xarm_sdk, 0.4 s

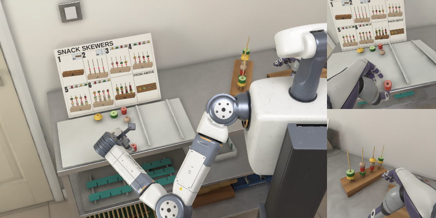R 536 -93 153, -3 48 -88, 94 32 14, 96, tips 15 -12 123, 21 106 124, 4 106 125, -13 107 122, -28 104 102. L 214 546 48, 22 -45 -86, -90 -44 0, 22, tips 15 -21 125, 15 -73 125, 7 -43 74, -10 -40 66, -21 -39 59. Base. Camera -840 372 1261, 72 3 -69, 2 -100 -1
right.set_servo_cartesian([535.5, -92.9, 152.9, 170.9, -27.5, 113.2])
right.set_gripper_position(850)
right.move_thumb(15.0, -12.0, 123.1)
right.move_index(21.1, 105.7, 124.2)
right.move_middle(4.0, 106.2, 125.3)
right.move_ring(-12.5, 106.7, 121.6)
right.move_little(-28.1, 104.4, 102.2)
left.set_servo_cartesian([213.7, 545.8, 48.4, -179.9, -30.2, -64.0])
left.set_gripper_position(195)
left.move_thumb(15.0, -20.9, 124.7)
left.move_index(15.1, -72.7, 125.3)
left.move_middle(6.6, -43.1, 73.7)
left.move_ring(-9.6, -40.1, 65.9)
left.move_little(-21.0, -39.1, 59.5)
base.move(0.0, 0.0, 0.0)

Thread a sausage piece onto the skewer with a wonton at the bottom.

right.set_servo_cartesian([535.5, -93.2, 153.1, 170.9, -27.5, 113.2])
left.set_servo_cartesian([218.0, 537.4, 32.7, -179.9, -30.2, -64.0])
left.set_gripper_position(196)
left.move_thumb(15.1, -20.9, 124.7)
left.move_index(15.1, -72.4, 125.3)
left.move_middle(6.6, -43.2, 73.9)
left.move_ring(-9.7, -40.0, 65.9)
left.move_little(-21.5, -39.0, 59.2)
base.move(-0.1, -0.2, 0.0)
